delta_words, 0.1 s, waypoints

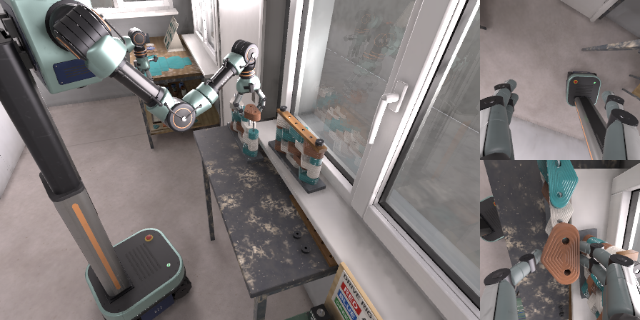R 41 545 999, 11 99 8, 95 -13 30, 52, tips 0 -35 145, 12 34 147, -12 34 147. L -478 605 1379, 0 100 0, 65 0 -76, 126, tips 0 75 145, 12 -74 147, -12 -74 147. Base. Camera 782, 0 62 78, 100 0 0

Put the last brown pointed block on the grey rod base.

R left 1 down 1 away 14 tipleft 1 close 15t500523494i500483497m500482496 L near 1 tipaway 0 B500500500
